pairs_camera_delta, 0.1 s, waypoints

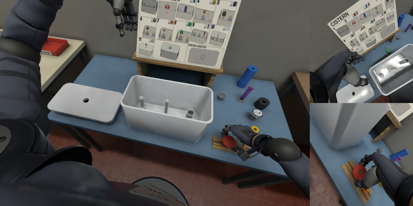R 331 170 622, 0 57 82, -24 -80 56, 52, tips 15 12 125, 24 79 125, 6 80 125, -10 41 61, -22 40 55. L -88 -243 457, 12 80 59, -33 59 -74, 65, tips 15 -7 124, 21 -87 125, 4 -86 125, -12 -87 122, -27 -88 110. Base. Head 24 55. Camera 661, 0 -58 -82

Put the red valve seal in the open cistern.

R: position x=+1 y=-14 z=-19 rotation rx=+0.3 ry=+0.1 rz=+0.6 grip=-14 thumb thumb_x=+0 thumb_y=+4 thumb_z=+0 index index_x=+0 index_y=-2 index_z=+0 middle middle_x=+0 middle_y=-2 middle_z=-1 ring ring_x=+0 ring_y=-1 ring_z=+1 little little_x=+0 little_y=+0 little_z=+0 | L: position x=-1 y=+0 z=+0 rotation rx=+0.0 ry=+0.6 rz=-0.4 grip=+1 thumb thumb_x=+0 thumb_y=+0 thumb_z=+0 index index_x=+0 index_y=+0 index_z=+0 middle middle_x=+0 middle_y=+0 middle_z=+1 ring ring_x=+0 ring_y=+0 ring_z=+0 little little_x=+0 little_y=-2 little_z=-1
